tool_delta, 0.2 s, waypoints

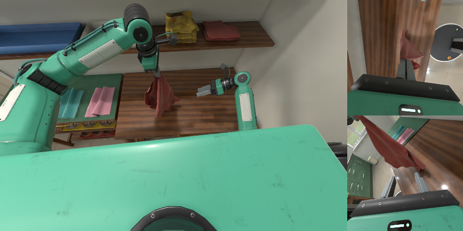R 146 525 409, -88 47 2, 25 45 86, 51. L -71 381 401, 13 98 15, -2 15 -99, 2. Base. Camera 1527, 0 89 45, 100 0 0

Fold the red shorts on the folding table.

R501499502500499488500 L499501500500500481498 B500500500
